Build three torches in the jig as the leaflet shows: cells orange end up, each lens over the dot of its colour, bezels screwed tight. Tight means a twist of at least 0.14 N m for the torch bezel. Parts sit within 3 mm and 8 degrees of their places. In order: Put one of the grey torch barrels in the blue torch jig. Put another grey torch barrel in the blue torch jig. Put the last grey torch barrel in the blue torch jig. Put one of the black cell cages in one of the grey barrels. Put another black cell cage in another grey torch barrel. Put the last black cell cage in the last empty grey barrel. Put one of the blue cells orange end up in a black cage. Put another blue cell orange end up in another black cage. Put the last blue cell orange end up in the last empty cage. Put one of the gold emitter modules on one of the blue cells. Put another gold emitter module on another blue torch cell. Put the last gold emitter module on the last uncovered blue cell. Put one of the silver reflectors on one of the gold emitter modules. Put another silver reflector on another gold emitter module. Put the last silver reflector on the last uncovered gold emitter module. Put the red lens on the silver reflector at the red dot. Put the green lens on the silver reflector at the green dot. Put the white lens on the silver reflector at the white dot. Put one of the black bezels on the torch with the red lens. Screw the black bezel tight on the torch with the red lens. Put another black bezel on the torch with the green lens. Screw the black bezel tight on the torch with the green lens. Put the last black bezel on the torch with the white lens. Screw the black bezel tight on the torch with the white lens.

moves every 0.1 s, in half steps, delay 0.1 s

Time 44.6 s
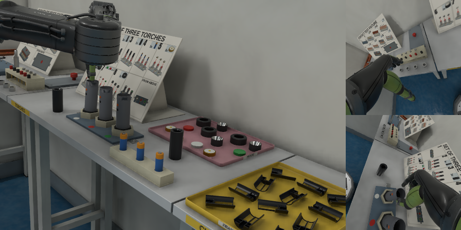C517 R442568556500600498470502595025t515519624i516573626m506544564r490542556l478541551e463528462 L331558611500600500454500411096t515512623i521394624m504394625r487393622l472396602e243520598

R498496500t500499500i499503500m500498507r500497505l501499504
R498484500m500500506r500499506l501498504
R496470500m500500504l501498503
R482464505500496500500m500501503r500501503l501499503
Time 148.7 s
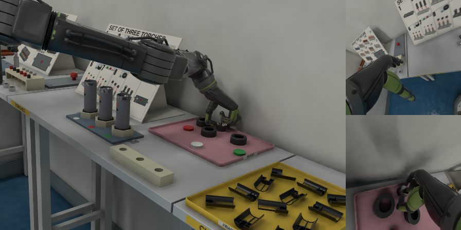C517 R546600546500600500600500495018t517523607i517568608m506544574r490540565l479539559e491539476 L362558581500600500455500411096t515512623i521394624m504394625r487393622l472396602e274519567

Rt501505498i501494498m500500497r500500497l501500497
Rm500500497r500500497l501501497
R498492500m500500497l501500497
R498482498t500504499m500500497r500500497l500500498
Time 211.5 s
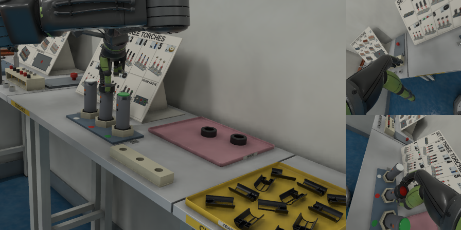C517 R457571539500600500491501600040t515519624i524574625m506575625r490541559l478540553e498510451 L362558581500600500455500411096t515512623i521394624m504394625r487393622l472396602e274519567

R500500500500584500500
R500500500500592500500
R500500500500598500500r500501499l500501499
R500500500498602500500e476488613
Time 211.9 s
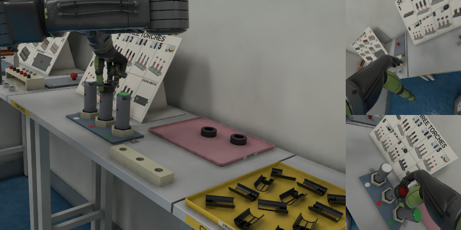C517 R457571539500600500554500584040t515520624i524574625m507575625r490541557l478541552e497510466 L362558581500600500455500411096t515512623i521394624m504394625r487393622l472396602e274519567

R500500500498604498500
R500502498498606498500t502517496r500501499e456478610
R500502496498606500500e449450595
R502500496496606498500e440432583
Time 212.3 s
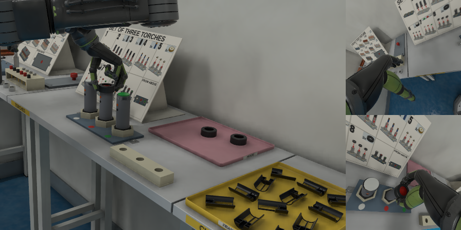C517 R457571539499600501598500522040t515519624i524574625m507575625r490542556l478542551e488504489 L362558581500600500455500411096t515512623i521394624m504394625r487393622l472396602e274519567

R502500496496606498500e440436569
R502500498498600498500e451456551
R502500498500574500500e467476530
R500502496500546500500e461454522
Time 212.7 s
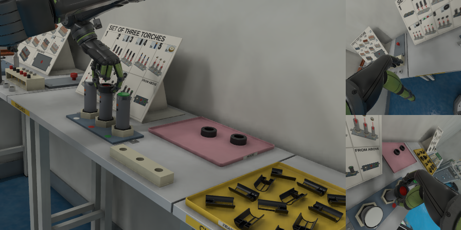C517 R457571539500600500586500449040t515519624i524574625m507575625r490543556l478542551e478494500 L362558581500600500455500411096t515512623i521394624m504394625r487393622l472396602e274519567

R502500494498534500500e433414523
R502500496500534500500e421414524
R504498498500526500500t501509499i499496499m500495499e441446517
R504498498500512500500t500501500i500501500m500501500
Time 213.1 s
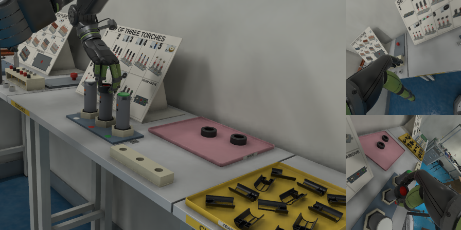C517 R457571539500600500569500427040t515519624i524574625m507575625r490543556l478542551e464478504 L362558581500600500455500411096t515512623i521394624m504394625r487393622l472396602e274519567

R504498496500486500500t500498500i500502500m500502500
R502498496500450500500t500496500i500504500m500504500e527514485
R500498496500420500500t500494500i500507500m500507500r500499502l500499501e551528473
R500498496500404500500t500494500m500505500r500497503l501498505e564540463
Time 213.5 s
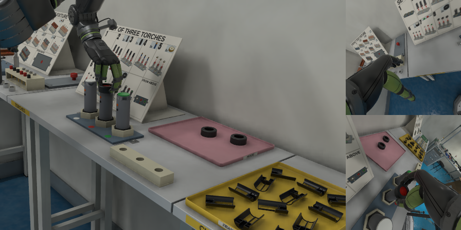C517 R457571539500600500583500445047t515516624i524577625m507578626r490543556l478542551e470481501 L362558581500600500455500411096t515512623i521394624m504394625r487393622l472396602e274519567

R500498498500398500500r500498506l500499503e566538453
R500500498502396500500t500499500i500501500r500499504l501499506e567540438
R500498500502396500500r500500503e566538424
R500498498502396500500t500501500r500500502l501499504e561536411
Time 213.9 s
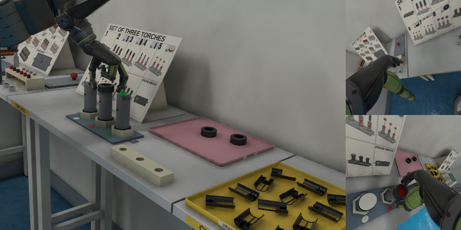C517 R457571539500600500598500519056t515511624i524582625m507582626r490540562l478540556e484489487 L362558581500600500454500411096t515512623i521394624m504394625r487393622l472396602e274519567

R498496498502396502500r500500502e559542395
R498498498500396502500r500500502e558556381
R502498498502398500500r500500502
R502498498502404500500r500500502
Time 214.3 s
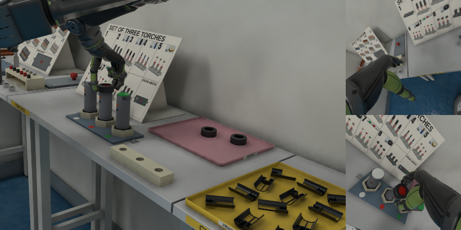C517 R457571539500600499555501583056t515512624i524582625m507582626r490540564l479539559e495499464 L362558581500600500455500411096t515512623i521394624m504394625r487393622l472396602e274519567

R500496498502412500500
R500498500500424502500
R502498500500432502500e500496468
R502496500502438502500
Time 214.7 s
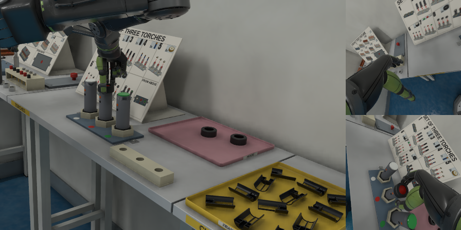C517 R457571539501600499494501600056t515512624i524582625m507582626r490540566l479539559e496501452 L362558581500600500455500411096t515512623i521394624m504394625r487393622l472396602e274519567

R502496502502440502500e503514490
R500498502500438500500e508534500
R500500500500438500500e507540512
R500498498502432500500e507548516
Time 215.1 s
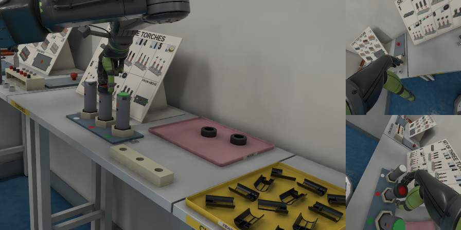C517 R457571539500600499445501583056t515512624i524582625m507582626r490540566l479539559e497507452 L362558581500600500455500411096t515512623i521394624m504394625r487393622l472396602e274519567

R498498498502422500500e504550536
R498498498500412500500
R498498498500404500500
R498498500500400500500t500507500i500493500m500492500
